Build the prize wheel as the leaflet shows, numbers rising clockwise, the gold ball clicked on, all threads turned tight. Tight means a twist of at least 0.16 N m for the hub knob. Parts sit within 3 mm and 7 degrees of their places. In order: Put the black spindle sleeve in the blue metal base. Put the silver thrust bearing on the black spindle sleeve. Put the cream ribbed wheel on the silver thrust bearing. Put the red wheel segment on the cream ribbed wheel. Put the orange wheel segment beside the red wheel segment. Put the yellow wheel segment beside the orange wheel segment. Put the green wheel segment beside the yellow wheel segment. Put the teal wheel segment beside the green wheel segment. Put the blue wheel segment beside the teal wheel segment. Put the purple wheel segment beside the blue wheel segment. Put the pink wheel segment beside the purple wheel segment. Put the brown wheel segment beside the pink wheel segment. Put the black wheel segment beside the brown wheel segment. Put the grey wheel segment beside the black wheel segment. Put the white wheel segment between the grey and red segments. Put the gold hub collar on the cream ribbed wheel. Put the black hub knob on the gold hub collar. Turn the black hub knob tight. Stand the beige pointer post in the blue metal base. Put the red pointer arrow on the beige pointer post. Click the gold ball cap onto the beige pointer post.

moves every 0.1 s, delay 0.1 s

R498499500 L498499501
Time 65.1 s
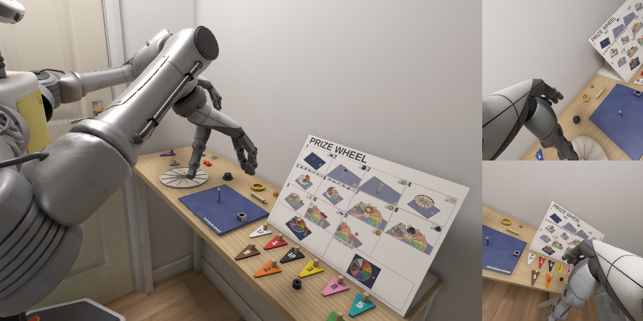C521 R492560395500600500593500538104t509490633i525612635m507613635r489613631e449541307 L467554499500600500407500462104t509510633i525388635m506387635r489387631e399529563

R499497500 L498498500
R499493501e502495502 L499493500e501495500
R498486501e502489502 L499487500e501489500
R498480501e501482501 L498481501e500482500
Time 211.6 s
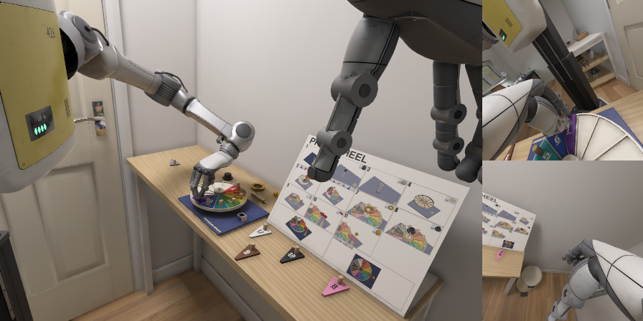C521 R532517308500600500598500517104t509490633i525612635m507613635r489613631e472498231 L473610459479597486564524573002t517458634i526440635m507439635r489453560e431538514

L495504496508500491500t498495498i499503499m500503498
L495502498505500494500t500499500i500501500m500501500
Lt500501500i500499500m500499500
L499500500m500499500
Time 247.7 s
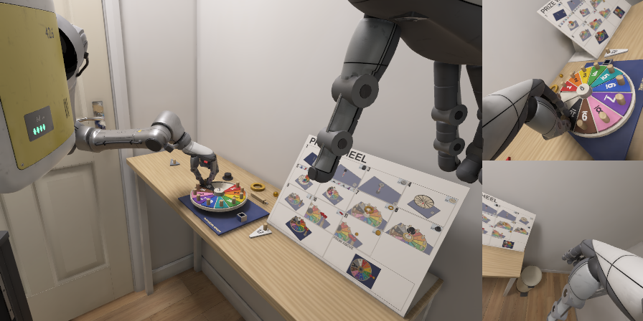C521 R533517308500600500598500517104t509490633i525612635m507613635r489613631e473499231 L474611485507600506402508481006t517462634i526440636m507440635r489453560e358575480

Lt499504500i500495500m500495500
hold
L499499500i500496500m500497500r500502505
L499495500
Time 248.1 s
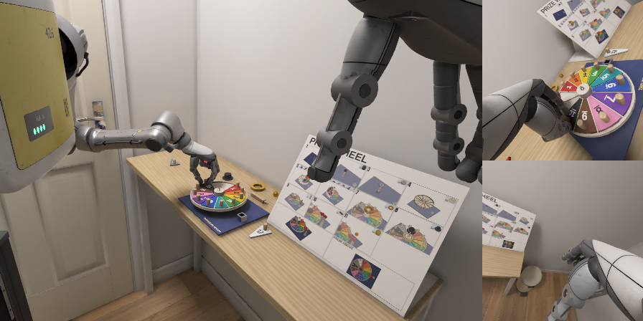C521 R532517308500600500598500517104t509490633i525612635m507613635r489613631e473499231 L473611485507600506402508481014t516465634i526435636m507435635r489453560e358575480

L499490501r500501506
L497484503500499500500r500501506
L493481509500496500500r500501505
L481485524500488500500r500501504
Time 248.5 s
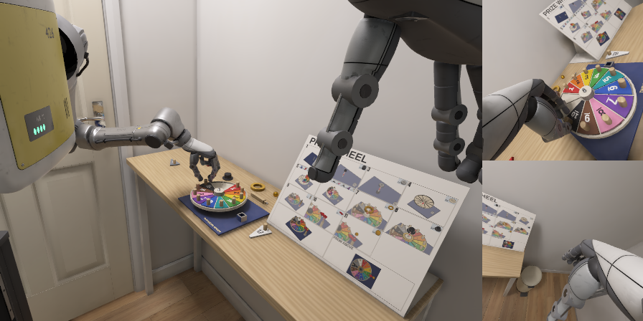C521 R533517308500600500598500517104t509490633i525612635m507613635r489613631e473499231 L473607486507600506402508481016t516466634i526433636m507433635r489455567e358574482

L470492540499479500500r500501502
L463500549499471499500m500500501
L461504551499465499500
L462506550500462500500
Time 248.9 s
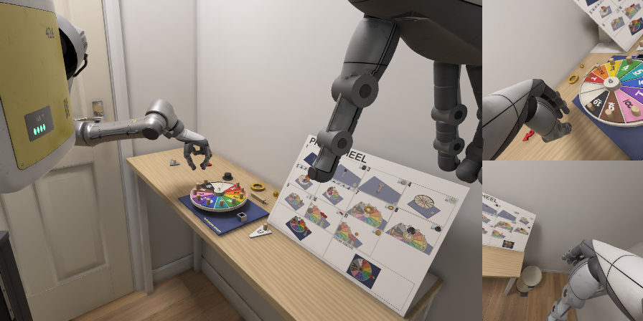C521 R532517308500600500598500517104t509490633i525612635m507613635r489613631e472499231 L464603501506600507411508455016t516466634i526433636m507433635r489457571e352573478

L464507549500462500500
L465507547500462500500
L465507548500462500500
L463507550501462500500
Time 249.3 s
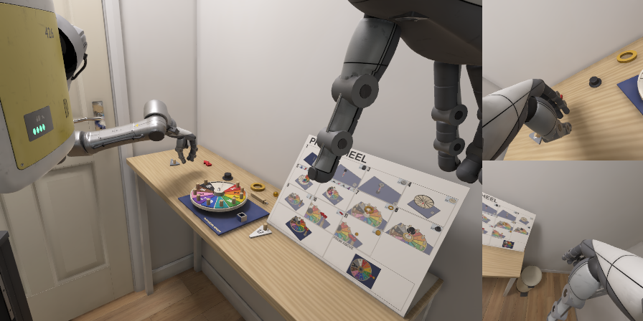C521 R533517308500600500598500517104t509490633i525612635m507613635r489613631e473499231 L448606524503600507452508412016t516466634i526433636m507433636r489457571e356582466

L462506551501464500500e523511501
L466506545501471500500e517505507
L472505537501480500500
L481503524501488500500
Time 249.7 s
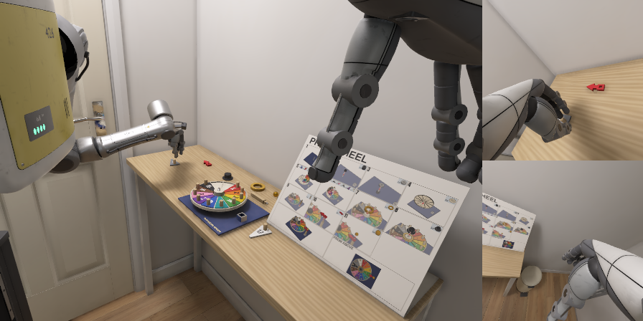C521 R533517308500600500598500517104t509490633i525612635m507613635r489613631e473499231 L436609543501600507492508401016t516466634i526433636m507433636r489457571e362585467

L489501514501493501500
L495500506
hold
hold
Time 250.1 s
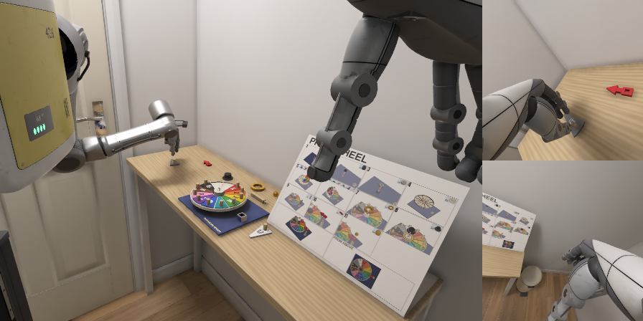C521 R532517308500600500598500517104t509490633i525612635m507613635r489613631e472499231 L431610550500600508504508400016t516466634i526433636m507433636r489457571e365585468

hold
hold
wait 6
L500507499
L500516499
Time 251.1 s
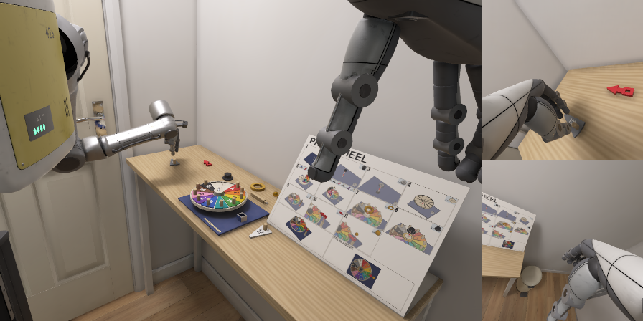C521 R532517308500600500598500517104t509490633i525612635m507613635r489613631e473499231 L431610550499600508504509400016t516466634i526433636m507433636r489457571e365585468

L500521499
L499522499i500502500m500503500
L499517500t500497501i500505500m500506500
L499511500i500506500
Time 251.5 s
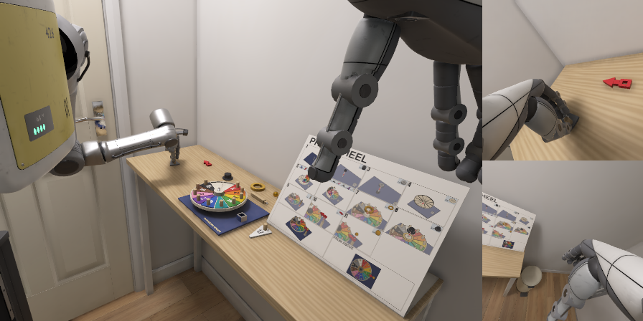C521 R533517308500600500598500517104t509490633i525612635m507613635r489613631e473499231 L431619550499600508504508400015t516466634i526434636m507435636r489457571e365587465

L499505500t501496501i500506500m500506500
Lt501495500i500506500m500506500
Lt501494500i500506500m500506500
Lt500496499i499502499m500502499
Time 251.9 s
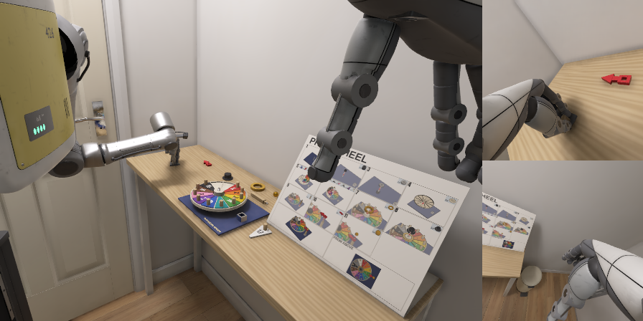C521 R532517308500600500598500517104t509490633i525612635m507613635r489613631e473499231 L431621550499600508504508400005t516462635i526441636m507442636r489457571e365587464

Lt501492497i498503498m500503497r500500499
Lt501488495i498505497m500505496r500500497
L499499500t501488496
L499495500t501489496r500500497
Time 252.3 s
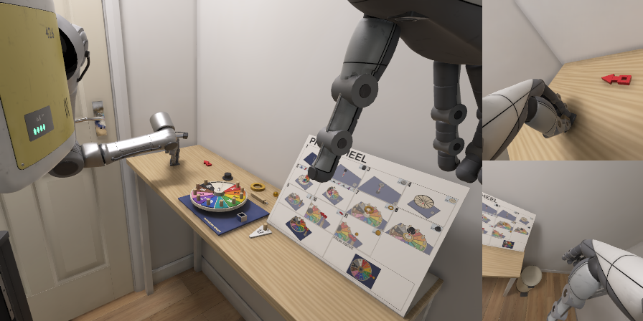C521 R533517308500600500598500517104t509490633i525612635m507613635r489613631e473499231 L431621550499600508504508400002t517460634i526441636m507442635r489457569e365587464

L499489500500502499500t501489497r500500497
L500478499500508499500t501489497r500500497e486490509
L501469497499516500500t501489497r500500497
L505462494499526500500t501489497r500499497
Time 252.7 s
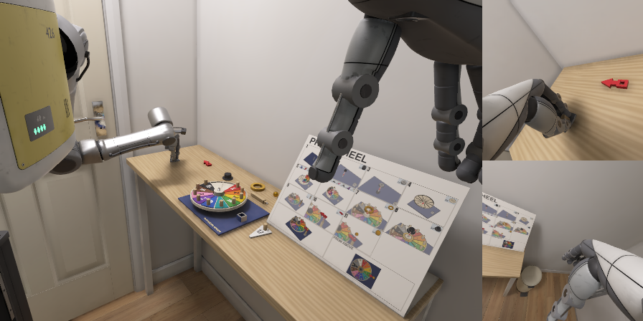C521 R533517308500600500598500517104t509490633i525612635m507613635r489613631e473499231 L432613549501600508493508401002t517460634i526441635m507442635r489457565e360583468

L509462490498534499500t501489497r500499497
L514467485498539499500t501489496r500499497
L518475481498540500500t501489496
L521485478497539500500t501489496r500499498
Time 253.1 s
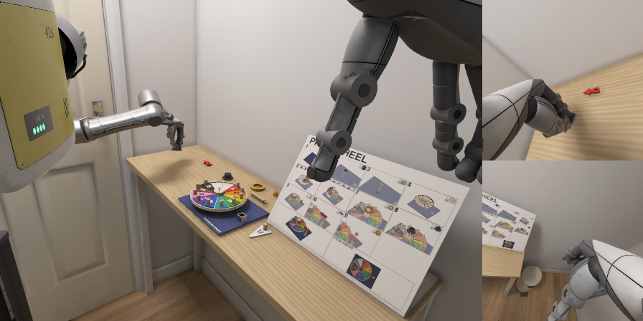C521 R532517308500600500598500517104t509490633i525612635m507613635r489613631e473499231 L437600543503600505444506417002t517460634i526441636m507442635r489455561e346569477

L522492478497539500500t500489497
L522496478497540500500t500489497r499498499
L521498479498540500500t500489497
L520499479498539500500t500489497
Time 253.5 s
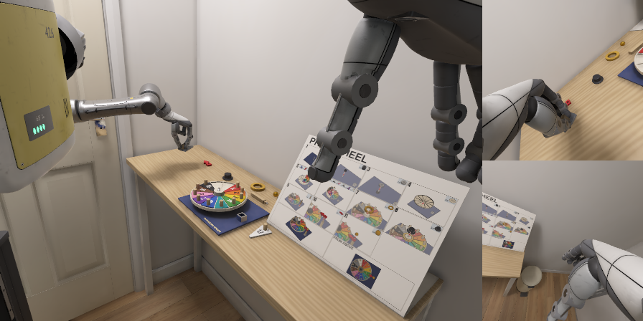C521 R533517308500600500598500517104t509490633i525612635m507613635r489613631e473499231 L445598535503600500412502453002t517460634i526441636m507442635r489454560e341557486

L520499479498539501500t500489496
L520499479498539501500t500489496
L521498480498539501500t500489496e525468536
L521498480499539502500t500489497e532478532
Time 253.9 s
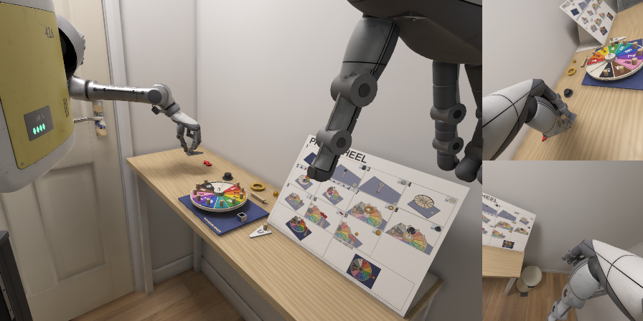C521 R532517308500600500598500517104t509490633i525612635m507613635r489613631e473499231 L454598525499600498401500514002t517460634i526441636m507442635r488453560e347536505

L521498479499539502500t500489497e538486529
L521498479499539502500t500489497
L521498478500539502500t500489496
L522498477500540501500t500489496
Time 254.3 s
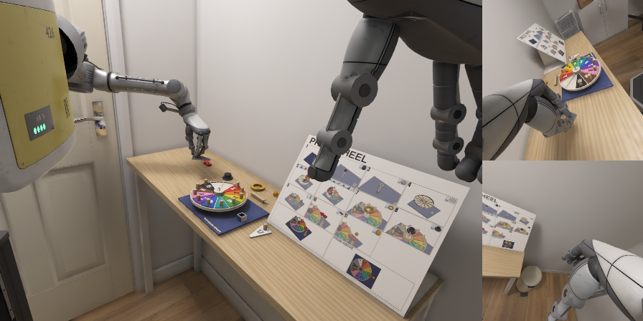C521 R532517308500600500598500517104t509490633i525612635m507613635r489613631e473499231 L461598517495600499420497559002t517460635i526441636m507442635r488453560e359532513

L522498477500539501500t500489496
L523498476501539502500t500489497
L525499474501539502500t500489497
L527500472502539501500t500489497
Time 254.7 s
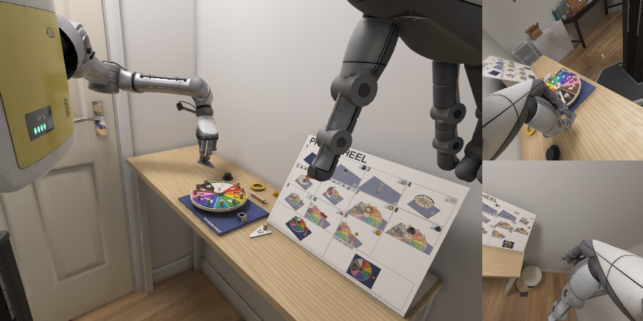C521 R532517308500600500598500517104t509490633i525612635m507613635r489613631e472499231 L470598507494600504464494593002t517460634i526441635m507442635r488453560e379533519

L528502470502537501500t500489496
L525506472502532501500t500489496
L521511477501525500500t500489496
L511513486500514500500t500489497
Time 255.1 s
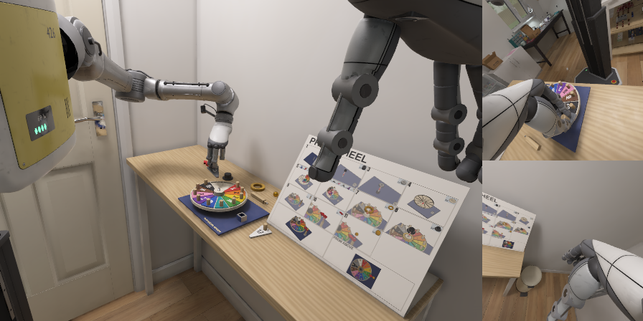C521 R533517308500600500598500517104t509490633i525612635m507613635r489613631e472498231 L481600495496599509514491599002t517460634i526441636m507442635r488453560e402539519

L503512495t500489497
L499508499t500489497
L499505500t500489496
Lt500489496
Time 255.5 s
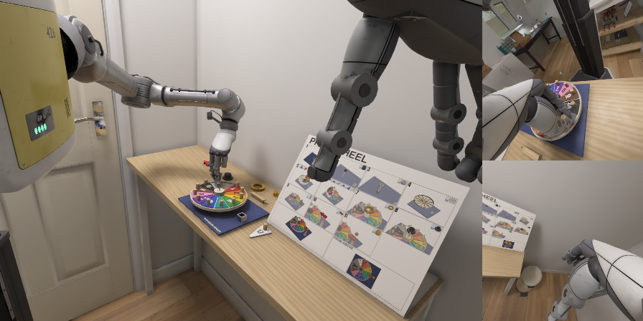C521 R532517308500600500598500517104t509490633i525612635m507613635r489613631e472498231 L483605493496600509522492597002t517460634i526441636m507442635r488453560e408544517

Lt500489496
Lt500489497
Lt500489497
Lt500489497
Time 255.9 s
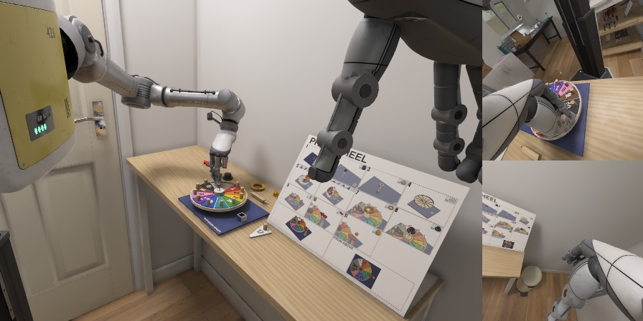C521 R533517308500600500598500517104t509490633i525612635m507613635r489613631e472498231 L483605493496599509521492597002t517460634i526441635m507442635r488453560e408544516

Lt500489496
Lt500489496
Lt500489496
L499500499501500500500t500490497
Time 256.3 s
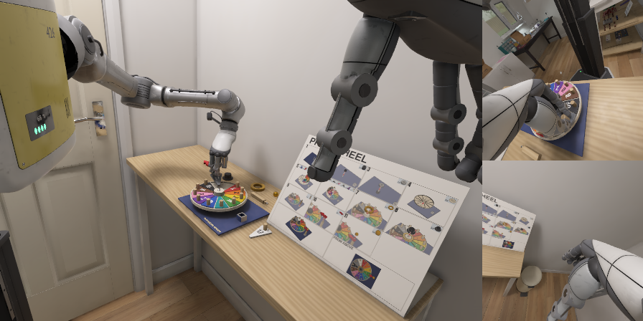C521 R532517308500600500598500517104t509490633i525612635m507613635r489613631e472498231 L483605493497600509521492597002t517460634i526441636m507442635r488453560e408544516

L500504499505503503500t500490497
L501508498509506505500t500489497
L501509498507505504500t500489497
L500506496503503501500t500489496
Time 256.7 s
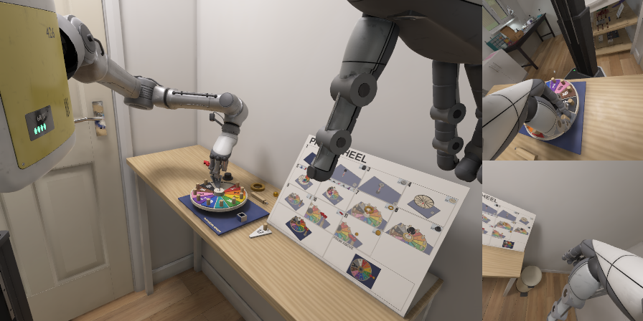C521 R533517308500600500598500517104t509490633i525612635m507613635r489613631e472498231 L483608493493598518527484595002t517460634i526441635m507442635r488453560e412545516

L500503494t500489496
L500501491t500489496m499504498
L501501492498500499500t500489496
L501501494496500499500t500489496
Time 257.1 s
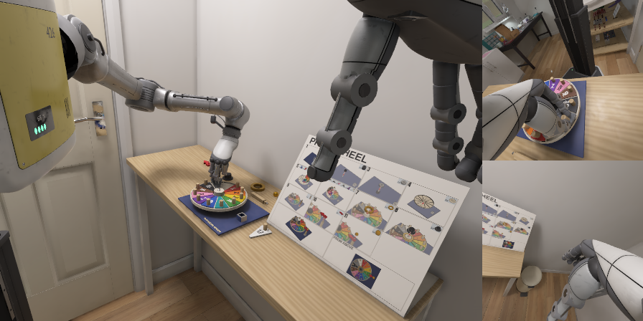C521 R532517308500600500598500517104t509490633i525612635m507613635r489613631e472498231 L483609490493598519528484595002t517460634i526441635m507442635r488453560e413546515

L499503500491500498500t500489496
L498505505488500497500t499493498i499503499m500502499
L497505505491500498500t500498500i500501500m500501500
Lt500501500i500499500m500499500
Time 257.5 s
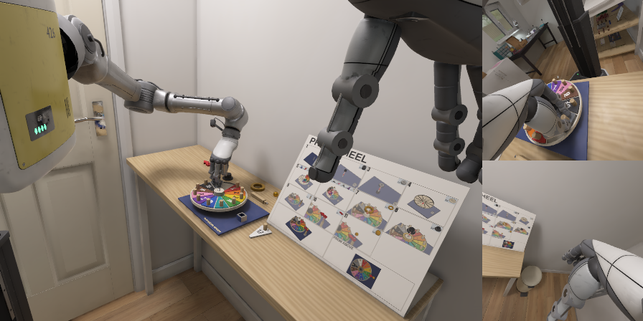C521 R533517308500600500598500517104t509490633i525612635m507613635r489613631e472498231 L484611490496600506528496596003t517460634i526441635m506443635r488453560e411547514

L499499500
Li500499500m500499500
Lt500501500i500499500m500498500
Lt500503500i500497500m500496500
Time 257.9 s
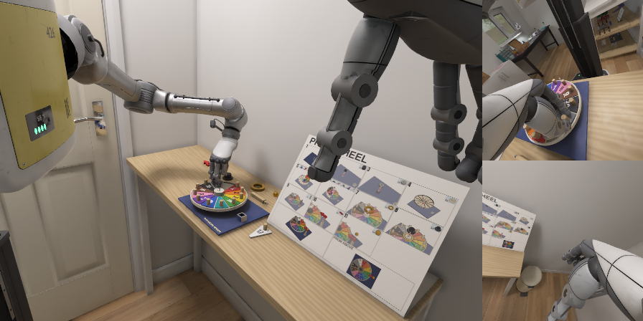C521 R533517308500600500598500517104t509490633i525612635m507613635r489613631e472498231 L484611490496600504528497596005t517462634i526439636m506441635r488453560e411547514

Lt499506500i500493499m500491500r500501503
Lt499504500i499494500m500493500r501503506
Lt500502500i499497500r501503507
Lt500499500r500502507
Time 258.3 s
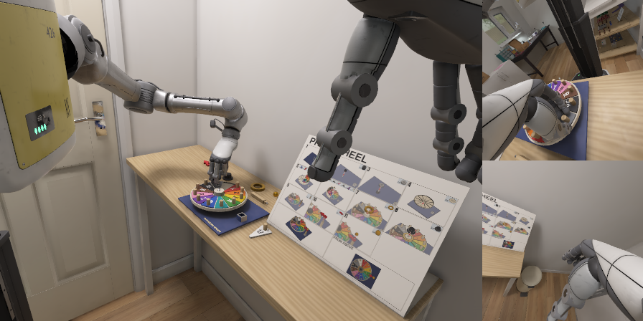C521 R532517308500600500598500517104t509490633i525612635m507613635r489613631e472498231 L483611490496600505528497596018t516467634i526433635m506433635r489456566e411547514

L499496500r500500505
L499491500
L500484499r500500502
L502479496500498500500
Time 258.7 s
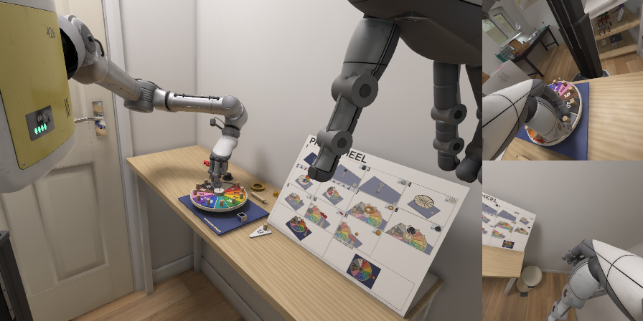C521 R533517308500600500598500517104t509490633i525612635m507613635r489613631e472498231 L483609490496600505528497596017t516466634i525433635m506433635r489456570e411547515

L512477485499493500500
L523479472498488499500
L532486461497483499500
L537493455497479499500
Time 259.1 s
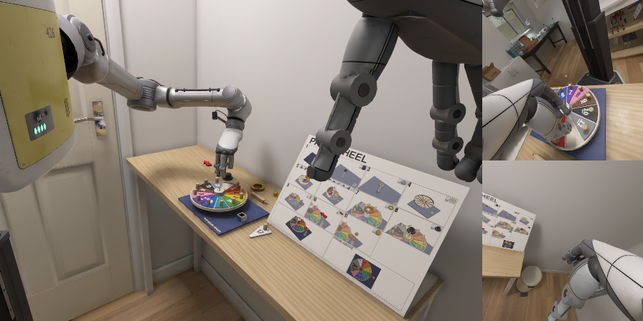C521 R532517308500600500598500517104t509490633i525612635m507613635r489613631e472498231 L490600482496600503516498599016t516466634i525433635m506433635r489457571e413545515

L539497452497476498500
L539499452497474497500
L538499452496474496500
L538500452496474496500e515531475
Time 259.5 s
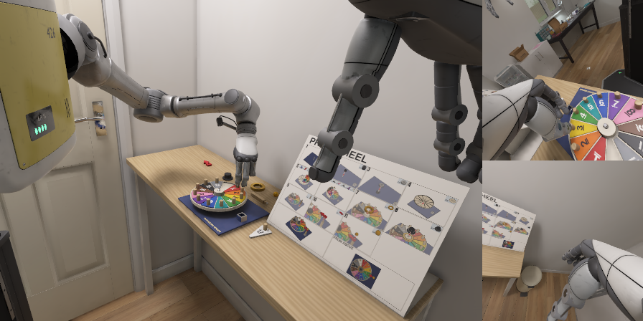C521 R533517308500600500598500517104t509490633i525612635m507613635r489613631e472498231 L506599461497600497482502598016t516466634i525433635m506433635r489457571e420553509

L537504452497475496500
L536509454498477496500
L528517464499482497500
L519523476499488497500
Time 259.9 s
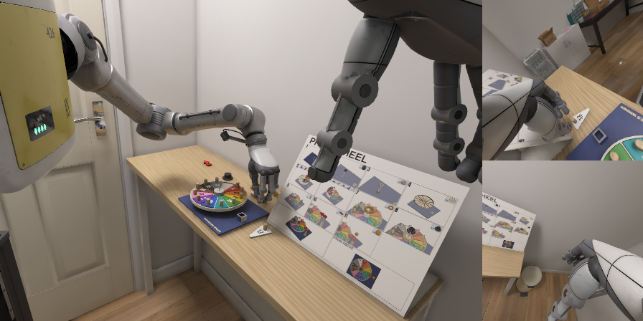C521 R533517308500600500598500517104t509490633i525612635m507613635r489613631e472498231 L520601442502600493450507587016t516466634i525433635m506433635r489457571e427565498

L508521488499493497500
L502514496500496498500
L499507500
hold
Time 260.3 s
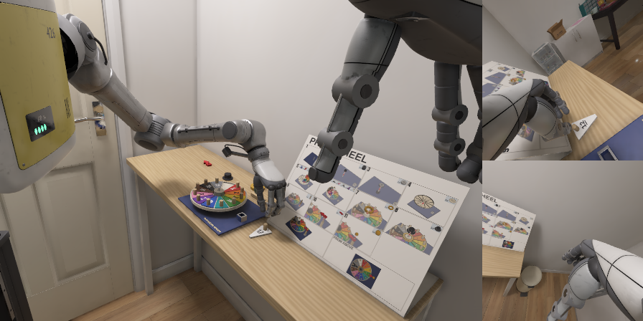C521 R532517308500600500598500517104t509490633i525612635m507613635r489613631e472498231 L524609437505600493443508581016t516466634i525433635m506433635r489457571e428572491

hold
hold
hold
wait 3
L499508501
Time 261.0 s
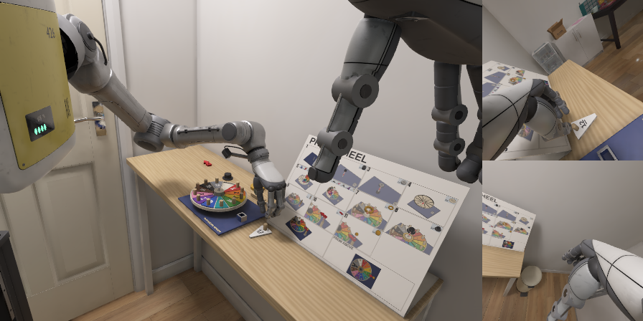C521 R533517308500600500598500517104t509490633i525612635m507613635r489613631e472498231 L524609437505600493443508581016t516466634i525433635m506433635r489457571e427572491

L499516501
L498521501
L499521500t500498500i500502500m500501500
L499517500t501495500i500505500m500504500
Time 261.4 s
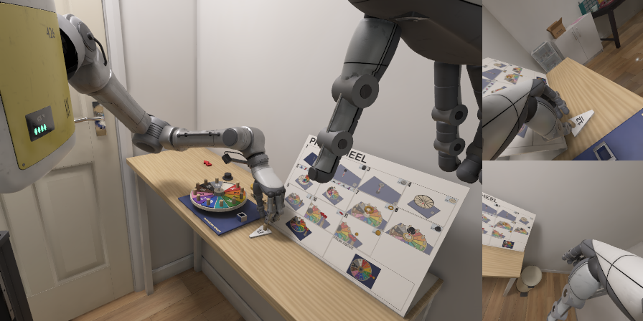C521 R533517308500600500598500517104t509490633i525612635m507613635r489613631e472498231 L524615437505600493443508581016t516466634i525433635m506433635r489457571e426574489

L499511500
L499505500t501496500i500505500m500504500
Lt501496500i500505500m500504500
Lt501496500i500505500m500504500
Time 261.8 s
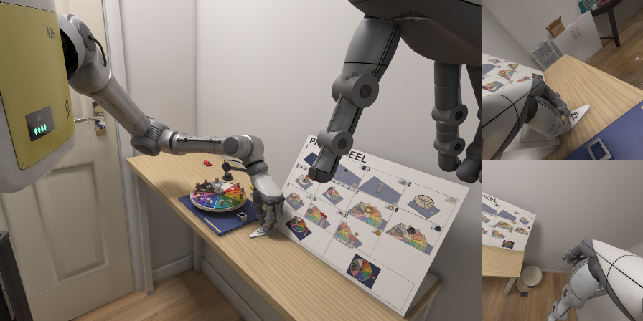C521 R533517308500600500598500517104t509490633i525612635m507613635r489613631e472498231 L524620437505600493443508581007t517461634i525438636m506437635r489457571e426575488

Lt500500499i500501500m501500500
Lt500496498i500502499m500501499r500500499
Lt501491497i499504498m500503498r500500497
L499498501t501488497i499505498m500505498
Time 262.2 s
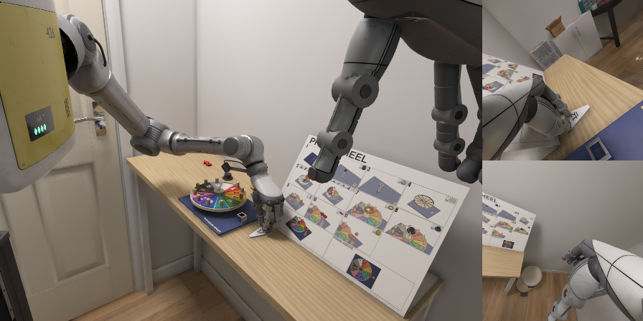C521 R533517308500600500598500517104t509490633i525612635m507613635r489613631e472498231 L524621437505600493443508581005t517460634i526441636m507438635r489457571e426575488

L499495501t501489497m500505498r500500497
L499490500t501490497i499505498m500506498r500500497
L498482500500499499500t501491497m499506497r500500497
L497472502500497499500t501490497r500500497
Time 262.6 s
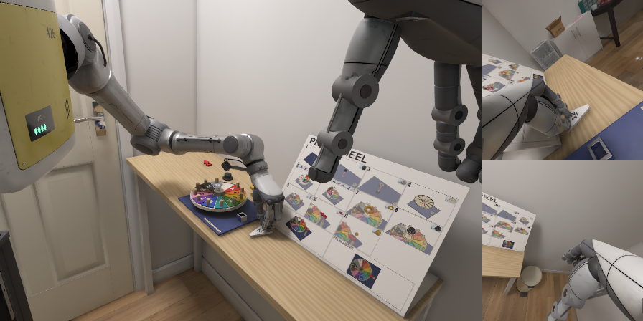C521 R533517308500600500598500517104t509490633i525612635m507613635r489613631e472498231 L524619437505600493443508581002t517458634i526441635m507438635r489456567e426575488

L493460510501494499500t501490497r500499497e494494509
L487453520502491498500
L478460533503488497500t501491497r500499497
L470474544503486497500t500491497
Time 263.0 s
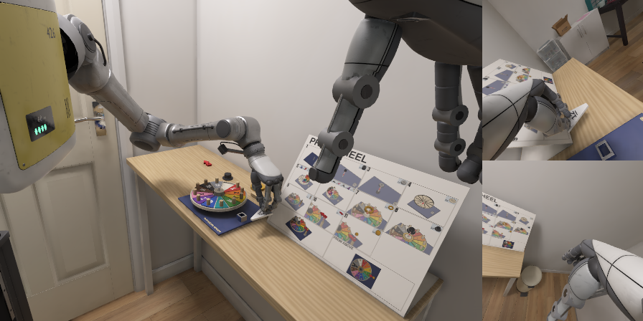C521 R533517308500600500598500517104t509490633i525612635m507613635r489613631e472498231 L522604441508600495436509577001t517458634i526442635m506438635r489456563e423572493

L466489551504484497500t500491497r500499498
L465497553505484497500t500491497e448496508
L465500554505484497500t500491497r500498499e448496503
L465501553505484497500t500491497e451494501
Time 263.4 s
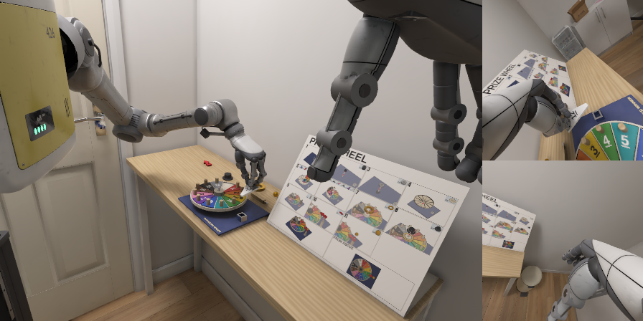C521 R532517308500600500598500517104t509490633i525612635m507613635r489613631e472498231 L510597462513599503422509561001t517458634i526442635m506438635r489455561e403569500

L466503553505486498500t500491497e454492501
L467506551504488499500t500491497
L475510540503491499500t500491497
L483514525503495500500t500491497
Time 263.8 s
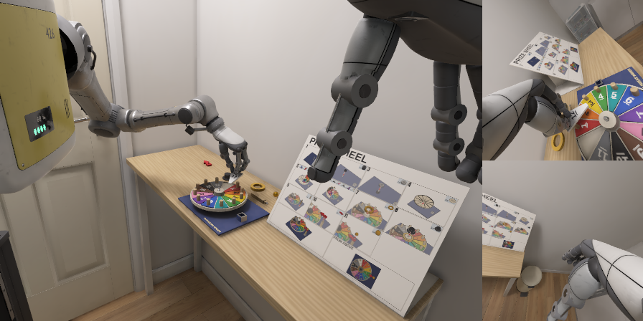C521 R532517308500600500598500517104t509490633i525612635m507613635r489613631e472499231 L498598484515598511411509545001t517458634i526442635m506438635r489453560e383566501

L491515512502498500500t500491497
L497512504501499500500t500491497
L500508500t500491497
L500504499t500491497
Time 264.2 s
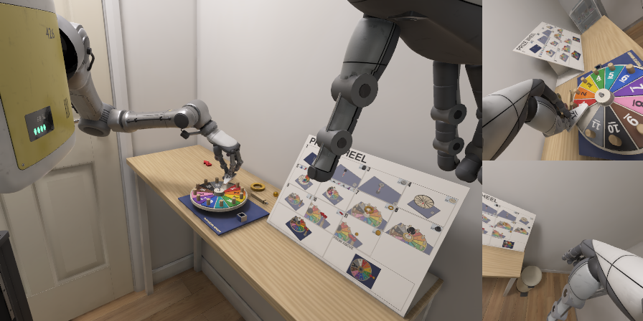C521 R533517308500600500598500517104t509490633i525612635m507613635r489613631e472499231 L494603492516598514409509541001t517458634i526442635m506438635r489453560e377566500

Lt500491497
Lt500491497
Lt500491497
Lt500491497
Lt500491497
Lt500491497
Lt500491497
Lt499491497
L499500500t499491497
L498505500500503502500t499491497
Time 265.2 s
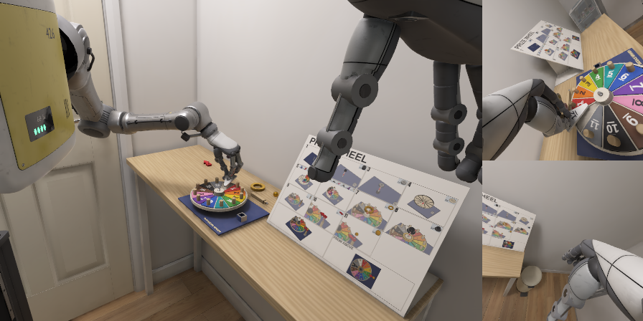C521 R533517308500600500598500517104t509490633i525612635m507613635r489613631e472499231 L494605492515598514409508541001t517458634i526442635m506438635r489453560e377566499

L498510500501505503500t499491497
L498510499t499491497
L498508497500501501500t499491497
L497504494t499491497
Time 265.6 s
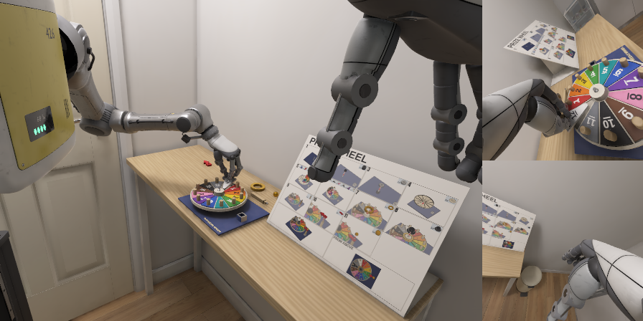C521 R533517308500600500598500517104t509490633i525612635m507613635r489613631e472499231 L493608492513598515411505545001t517458634i526442635m506438635r489453560e378565501

L496500492t499491497
L496500492498500500500t499491497m500506497
L497502494496500501500t499491497
L500504500491500503500t499491497
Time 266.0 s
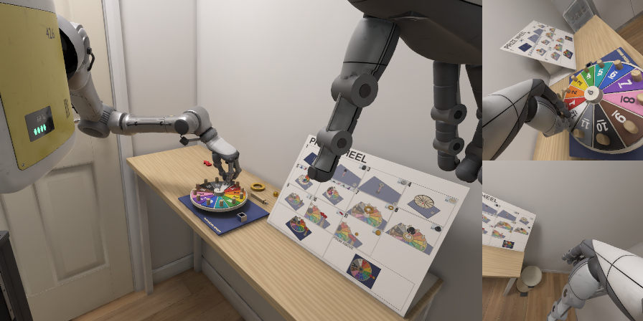C521 R532517308500600500598500517104t509490633i525612635m507613635r489613631e472499231 L492609488513598513411506545001t517458634i526442635m506438635r489453560e377566500

L501505505488500504500t499493497i499502499m500505498
L501503505491500503500t500498499i500501500m500502499
Lt500501500i500499500m500499500
Li500499500
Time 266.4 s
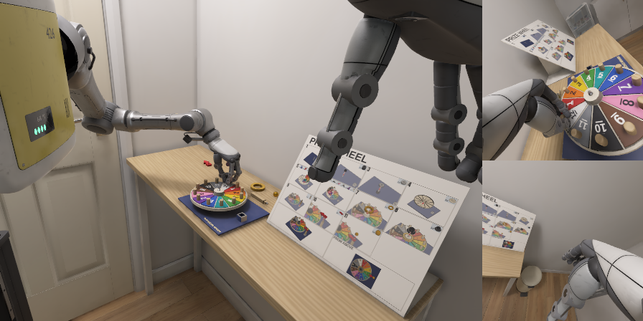C521 R533517308500600500598500517104t509490633i525612635m507613635r489613631e472499231 L493611489508600501410506544002t517458634i526443635m506438635r489453560e380563503

Lt500501500i500498500m500499500
Lt500501500i500498500m500499500
Lt500503500i500496500m500497500
Lt499506500i500492500m500495500r500501503
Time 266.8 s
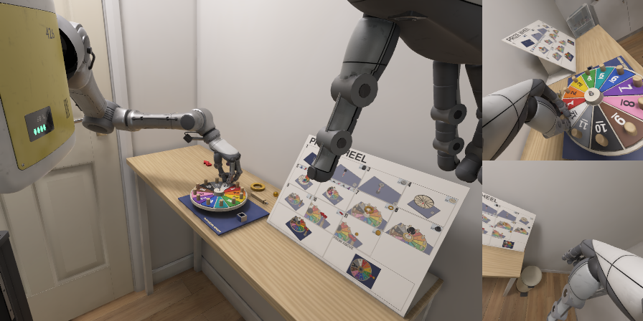C521 R532517308500600500598500517104t509490633i525612635m507613635r489613631e472499231 L492611489508600501410506544005t517460634i526441635m506436635r489453560e380563503

Lt499505500i500494500r500503506
Lt500502500m501499500r500503507
L499496500t499504500i500496500m501497500r500502507
L499492500t499507500i500493500m501494500
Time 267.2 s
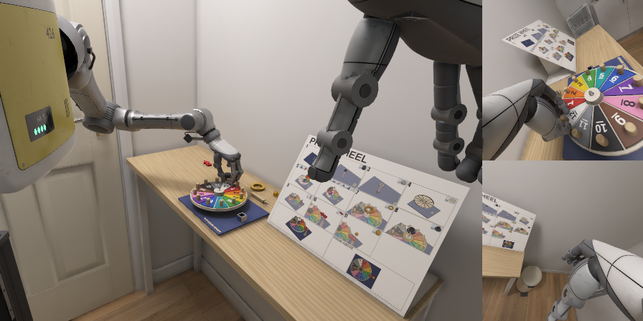C521 R533517308500600500598500517104t509490633i525612635m507613635r489613631e472499231 L493611489508600501410506544016t516465634i526434635m506432635r489456566e380563503

L501486501500501500500t498510500i500491500m500490500r500500503
L506484504t498511500i500490501m500489500
L519490513500504500500t498511500i500489501m500489500r500500501e525494511
L533500521499508501500t498511500i500489500m500489500e543494513
